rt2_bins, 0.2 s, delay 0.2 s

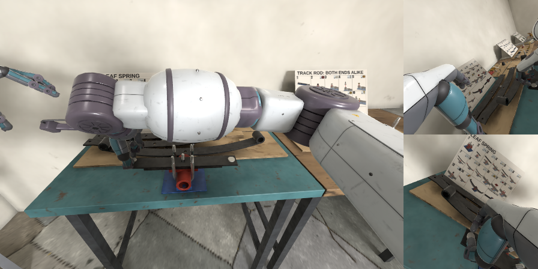R 655 180 82, 0 0 -100, 100 1 0, 5, tips 24 39 134, 27 74 135, 8 55 83. L 735 468 233, 21 -40 -89, -70 57 -42, 119, tips 21 14 152, 30 -130 154, 6 -130 154. Base. Head -4 31. Camera 268 -6 401, 85 -6 -52, -7 -100 0

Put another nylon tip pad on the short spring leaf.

0 128 128 127 128 128 128 255 128 128 128 128 128 128 128 128 128 128 128 128 128 128 128 0 128 128 128 128 128 128 128 128 128 128 128 128 128 128
